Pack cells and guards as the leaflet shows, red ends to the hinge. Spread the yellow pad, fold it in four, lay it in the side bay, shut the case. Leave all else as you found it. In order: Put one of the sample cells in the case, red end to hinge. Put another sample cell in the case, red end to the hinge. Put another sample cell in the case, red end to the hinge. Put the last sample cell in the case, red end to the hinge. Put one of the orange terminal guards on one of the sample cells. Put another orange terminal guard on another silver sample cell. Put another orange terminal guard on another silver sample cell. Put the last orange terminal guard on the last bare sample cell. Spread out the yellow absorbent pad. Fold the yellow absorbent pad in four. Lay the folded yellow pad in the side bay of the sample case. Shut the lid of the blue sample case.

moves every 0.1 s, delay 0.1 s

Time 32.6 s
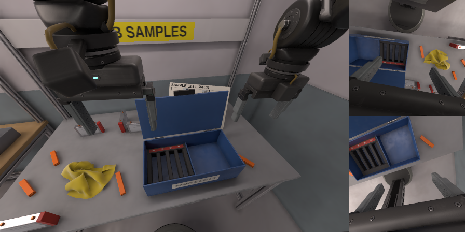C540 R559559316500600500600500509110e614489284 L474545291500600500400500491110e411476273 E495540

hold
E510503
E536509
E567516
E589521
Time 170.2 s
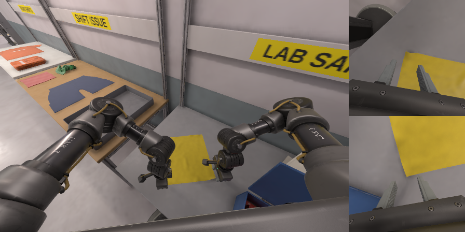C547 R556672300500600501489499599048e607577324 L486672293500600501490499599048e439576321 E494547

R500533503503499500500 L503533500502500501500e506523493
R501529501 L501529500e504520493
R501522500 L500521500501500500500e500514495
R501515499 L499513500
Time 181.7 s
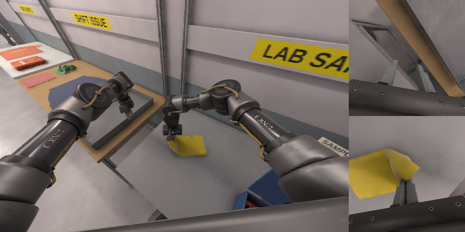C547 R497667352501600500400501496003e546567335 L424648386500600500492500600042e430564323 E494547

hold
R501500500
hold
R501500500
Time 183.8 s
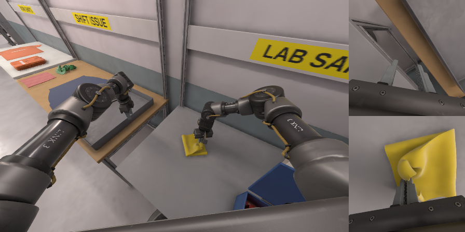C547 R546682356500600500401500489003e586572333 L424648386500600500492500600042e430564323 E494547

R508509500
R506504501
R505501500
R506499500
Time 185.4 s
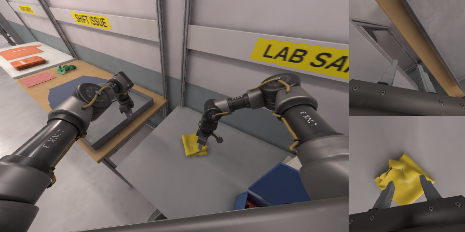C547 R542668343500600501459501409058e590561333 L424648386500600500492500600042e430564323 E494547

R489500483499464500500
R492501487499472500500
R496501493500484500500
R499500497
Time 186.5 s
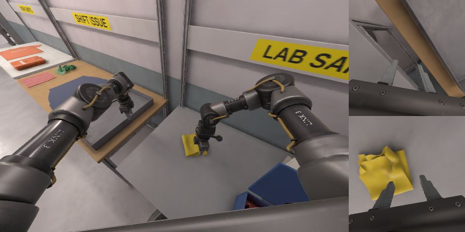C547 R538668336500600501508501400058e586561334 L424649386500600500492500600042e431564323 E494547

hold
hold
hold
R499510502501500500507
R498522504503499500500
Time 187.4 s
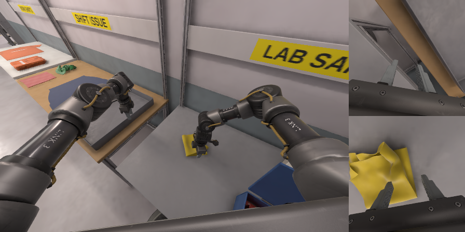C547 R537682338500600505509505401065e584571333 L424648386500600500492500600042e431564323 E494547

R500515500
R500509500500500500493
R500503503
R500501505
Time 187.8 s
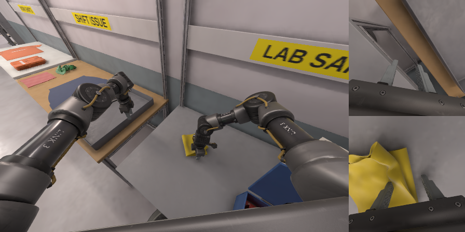C547 R537688338500600506509506401059e583578332 L424648386500600500492500600042e431564323 E494547

R500501508500500500493
R500501509
R500501508501500500493
R500501508
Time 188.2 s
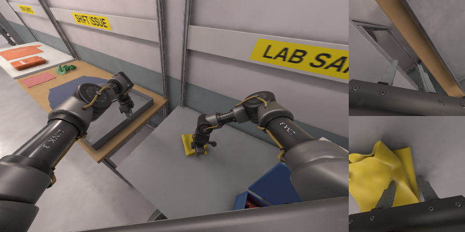C547 R537688341500600506509506401045e582578333 L424648386500600500492500600042e431564323 E494547

R500502508500500500493
R500502508
R500502508500500500493
R500503507
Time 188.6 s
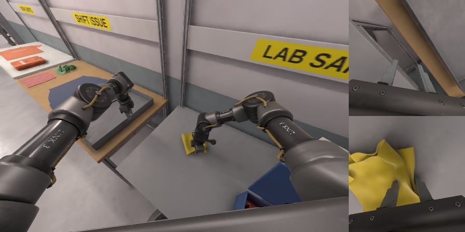C547 R537688345500600507509506401032e582577333 L424648387500600500492500600042e431564323 E494547

R500502504500500500493
hold
R500503500499500500493
hold
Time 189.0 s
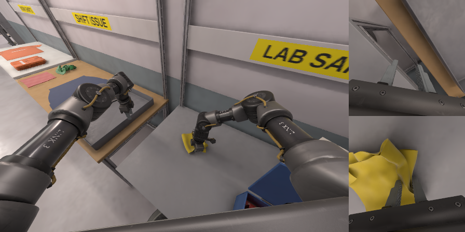C547 R537688347500600507509507401019e581577333 L424648386500600500492500600042e431564323 E494547

R500503499500500500493
hold
R501503499499500500495
R501503500499500500500
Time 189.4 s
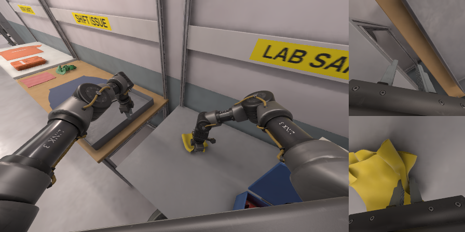C547 R536688347500600507509507401011e581577333 L424648387500600500492500600042e431564323 E494547

R500504500500500500496
hold
hold
hold
R500493506499500500497
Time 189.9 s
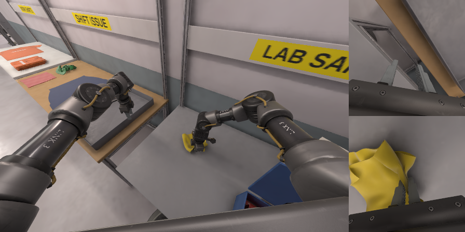C547 R536688347500600507509507401008e581577333 L424648387500600500492500600042e431564324 E494547

R499480512499500500504
R498466517499500500504
R496455519500500500504
R496446519
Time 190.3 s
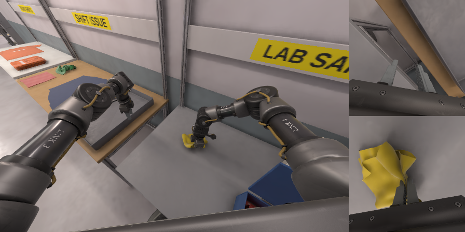C547 R536679350500600506509506401004e582571334 L424648386500600500492500600042e430564323 E494547

R497443516
R499439513
R499438506
R495437496499500500500e504453496
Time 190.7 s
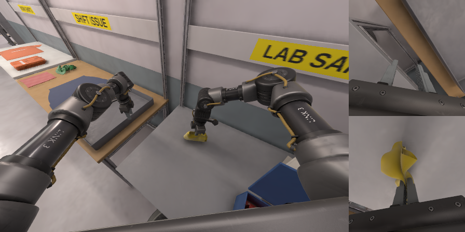C547 R535655358500600507509507401004e584554335 L424648386500600500492500600042e431564323 E494547

R489441483
R480453466498500499500
R474465452
R472473445497500500500e479475498
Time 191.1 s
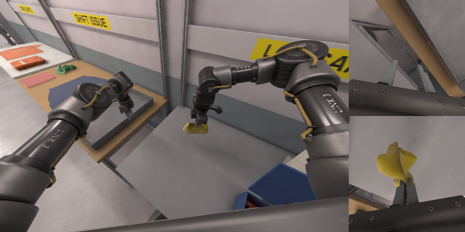C547 R530630351500600506509506401004e584536333 L424648386500600500492500600042e430564323 E494547

R472476445497500500500e473469496
R471477444497500500500e469472496
R472479447497500500500e468479496
R477483457497500500500e472484496
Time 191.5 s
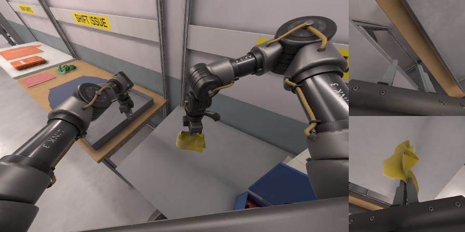C547 R519619328500600503509503400004e574525332 L424648386500600500492500600042e430564323 E494547

R484488470
R491494483
R498499494499500500500
hold
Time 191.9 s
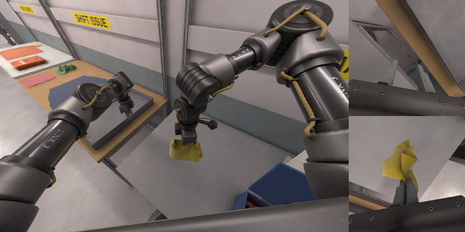C547 R512614315501600501509501400004e565519330 L424648386500600500492500600042e431564323 E494547

hold
hold
hold
hold
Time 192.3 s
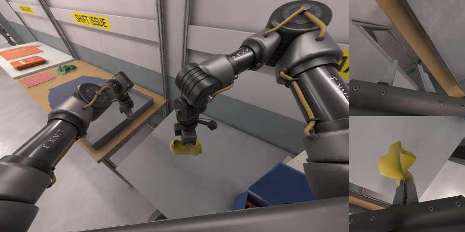C547 R511614314501600500509500400004e565520330 L424648386500600500492500600042e430564323 E494547

hold
hold
hold
hold
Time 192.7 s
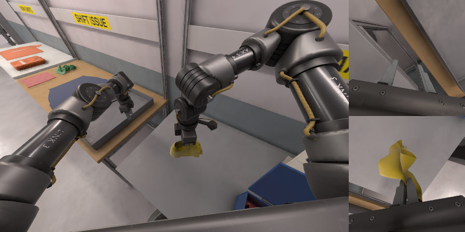C547 R512614314501600500509500400004e565520330 L424648386500600500492500600042e430564323 E494547

hold
hold
hold
hold
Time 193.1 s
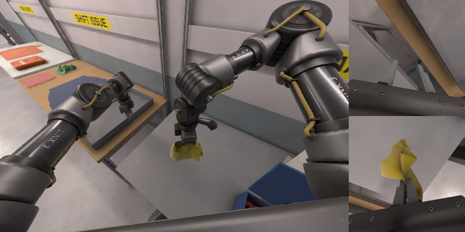C547 R512614314501600500509500400004e565520330 L424648386500600500492500600042e431564323 E494547

hold
hold
hold
hold
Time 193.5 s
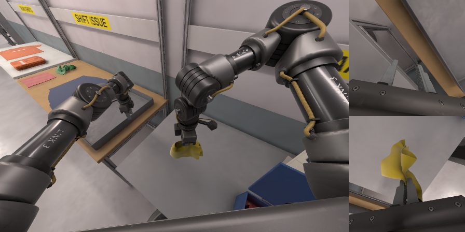C547 R512614314501600500509500400004e565520330 L424648386500600500492500600042e431564323 E494547

hold
hold
hold
hold
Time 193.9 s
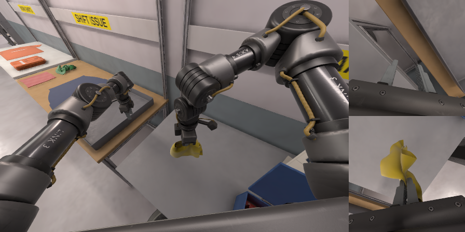C547 R512614314501600500509500400004e565520330 L424648386500600500492500600042e431564323 E494547

hold
hold
hold
hold
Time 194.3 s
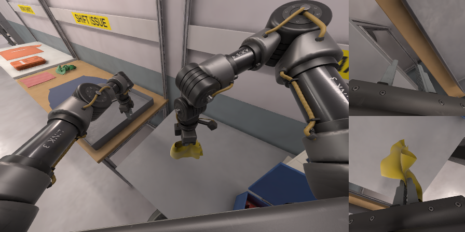C547 R512614314501600500509500400004e565520330 L424648386500600500492500600042e431564323 E494547

B500500497
B499500491
R500499500 B497500482
B495500473
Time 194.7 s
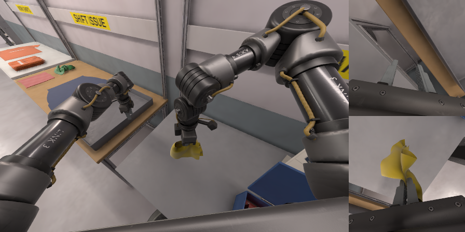C547 R512614314501600500509500400004e565520330 L424648386501600500492500600042e431564323 E494547

R502499499 L503499500 B493500465
B492500459
R501500499 L502499499 B490500451
B489501443
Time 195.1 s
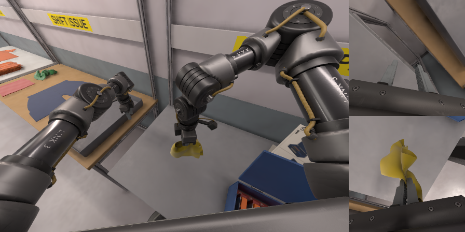C547 R511614314501600500509500400004e565519330 L425648387501600500492500600042e431564323 E494547

R501500499 B488501438
L501499500 B488501434
L501499500500501500500 B487501427
B486501425
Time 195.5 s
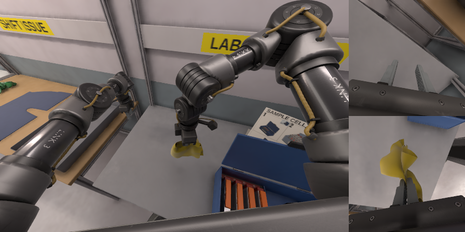C547 R512614314501600500509500400004e565520330 L425648387501600500492500600042e431564323 E494547

B485501420
B485501420
B485501419
L500500500 B486501420
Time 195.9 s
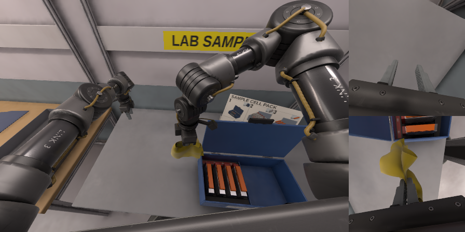C547 R512614314500600500509500400004e565520330 L425648386500600500493500600042e431564323 E494547

B487501423
B487502425
B487502427
B488501434
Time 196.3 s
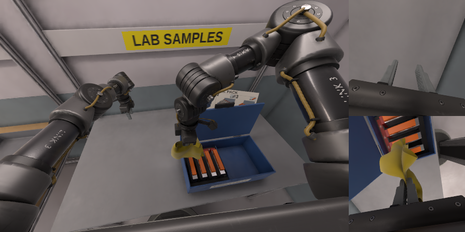C547 R512614314500600500509500400004e565520330 L425648387500600500493500600042e431564323 E494547

B489501439
B491501447
L498500500 B492501452
B493501459
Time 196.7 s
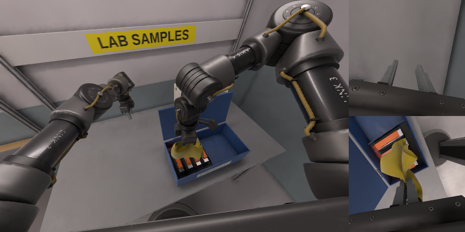C547 R511614314500600500509500400004e564520331 L425648387500600500493500600042e431564323 E494547

L499500500 B495501468
L499500499 B496501477
B498501484
R498500500 L497500500500499500500
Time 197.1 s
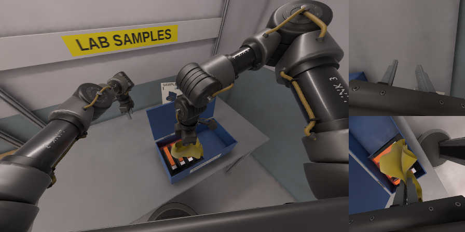C547 R512614314500600500509500400004e564520330 L424648386500600500493500600042e431564323 E494547

hold
R498500501 L499501500
hold
hold
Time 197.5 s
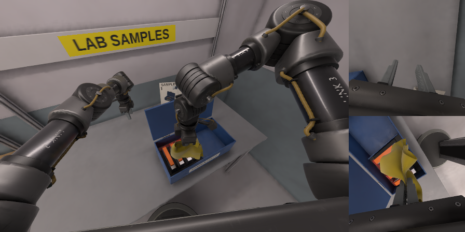C547 R512614314501600500509500400004e565520330 L424648386500600500492500600042e431564323 E494547

hold
hold
hold
B500500500
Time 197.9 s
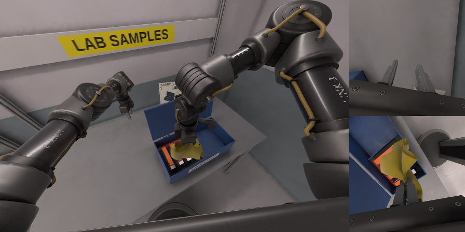C547 R511614314500600500509500400004e564520331 L424648386500600500492500600042e430564323 E494547

hold
hold
hold
R502500501500501500500
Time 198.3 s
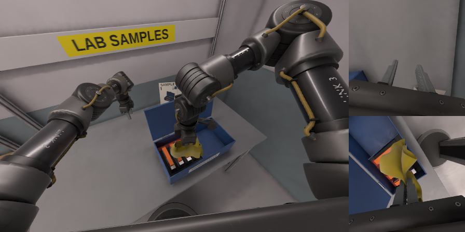C547 R511614314501600500509500400004e564520330 L424648386500600500492500600042e431564323 E494547

R510500508500506500500
R521501518500513500500
R536502530500522500500
R548503539500529500500
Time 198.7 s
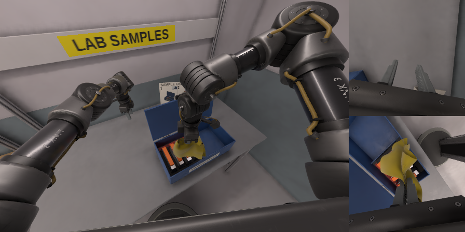C547 R516614318501600500500500400004e571520331 L424648386500600500492500600042e431564323 E494547

R552503542500531500500
R553502542501532500500e550505488
R551501542501532500500
R550500542501531499500
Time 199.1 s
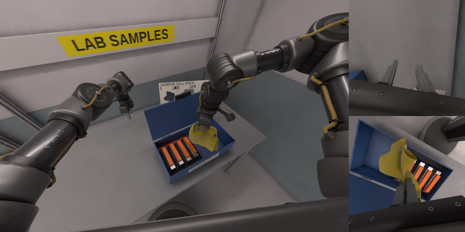C547 R537615336500600499456500410004e592524327 L424648386500600500492500600042e430564323 E494547

R550501542500531499500e528500488
R550502541500530500500e521497489
R540501533501524500500
R527501523501517499500
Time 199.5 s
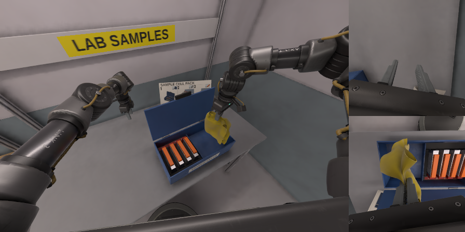C547 R559616354500600499421499439004e606525322 L424648386500600500492500600042e431564323 E494547

R514500512501510499500
hold
hold
hold
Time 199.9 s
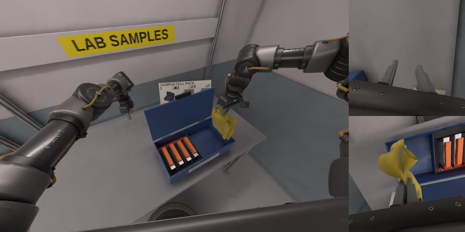C547 R566617360500600500412500453004e609526321 L424648386500600500492500600042e431564323 E494547

hold
hold
hold
hold
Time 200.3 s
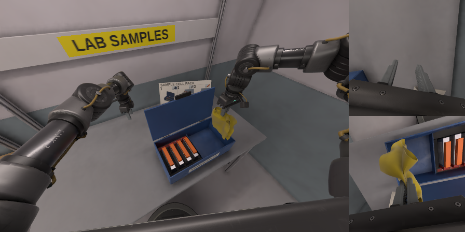C547 R566617360500600500412500453004e608526321 L424648386500600500492500600042e431564323 E494547

hold
hold
R500500500
hold
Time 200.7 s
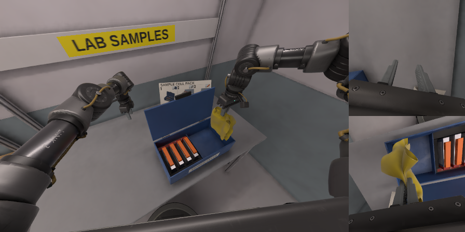C547 R566616360500600500412500453004e609526321 L424648386500600500492500600042e431564323 E494547

hold
hold
hold
hold
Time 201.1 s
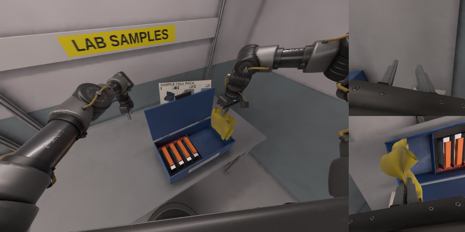C547 R566617360500600500412500453004e609526321 L424648386500600500492500600042e431564323 E494547

hold
hold
hold
hold
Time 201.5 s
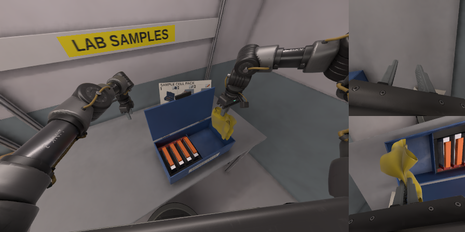C547 R566617360500600500412500453004e608526321 L424648386500600500492500600042e431564323 E494547

hold
hold
R500512501
R501526503
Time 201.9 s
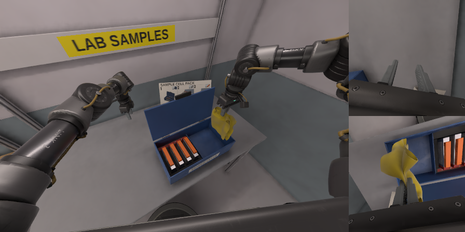C547 R566617360500600500412500453004e609526321 L424648386500600500492500600042e431564323 E494547

R503539505
R506545507
R513544509
R520538512
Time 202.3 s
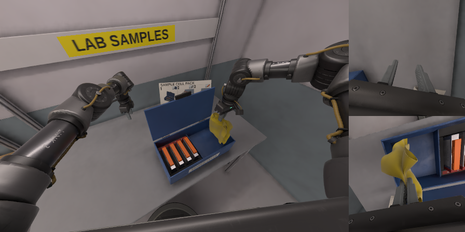C547 R567632362500600499412500453004e608536325 L424648386500600500492500600042e431564323 E494547

R523534511
R519532509e500517502
R503530501e495516504
R484526493
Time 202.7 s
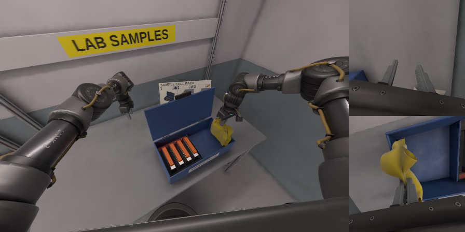C547 R576647367500600499412500453004e608546326 L424648386500600500492500600042e430564323 E494547

R473525487500500501500
R469523485499500502500
R470525483498500503500
R471528482498500504500
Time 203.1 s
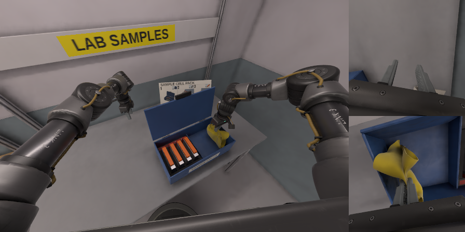C547 R567658362499600499412499453004e604553329 L424648386500600500492500600042e431564323 E494547

R472530483498500504500
R472529484498500504500
R470528484498500504500
R471525486499500504500
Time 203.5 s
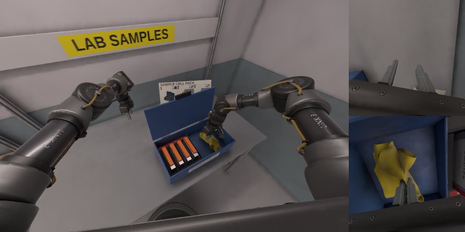C547 R554671355494600495412492453004e598563330 L424648386500600500492500600042e430564323 E494547

R477521489499500503500
R484517492499500502526
R491510495
R494504496
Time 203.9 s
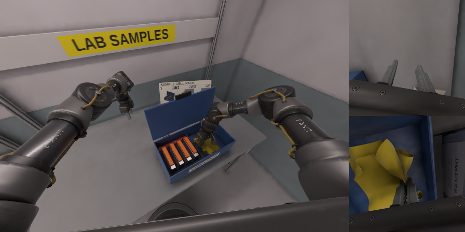C547 R544680350490599494413488453004e593571331 L424648386500600500492500600042e431564323 E494547

R496500497
R497497498
R496490499
R496480499501500499500e499483503
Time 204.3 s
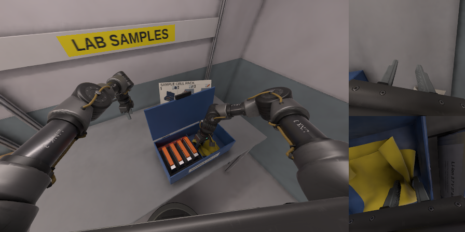C547 R542681349489599494413488453030e591572331 L424648386500600500492500600042e431564323 E494547

R500464501502500497500
R504450503502500496500
R508442503502500495500
R508440503503500494500
